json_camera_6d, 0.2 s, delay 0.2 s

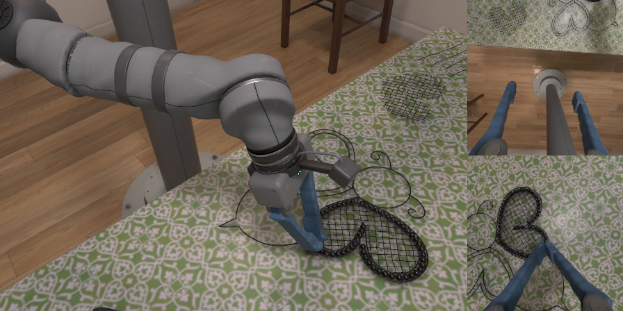R 116 122 578, 38 75 54, -46 66 -59, 0. L 73 -348 689, 8 70 71, -85 42 -32, 124. Camera 1280, -8 -70 -71
{"right": {"position": [0.116, 0.122, 0.578], "rotation": [0.801, 0.028, -0.598, -0.464, 0.659, -0.592], "gripper": 0.000}, "left": {"position": [0.073, -0.348, 0.689], "rotation": [0.525, 0.578, -0.624, -0.847, 0.423, -0.322], "gripper": 0.124}}

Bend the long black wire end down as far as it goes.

{"right": {"position": [0.123, 0.081, 0.582], "rotation": [0.801, 0.028, -0.598, -0.464, 0.658, -0.592], "gripper": 0.000}, "left": {"position": [0.073, -0.348, 0.689], "rotation": [0.526, 0.578, -0.624, -0.847, 0.423, -0.322], "gripper": 0.124}}
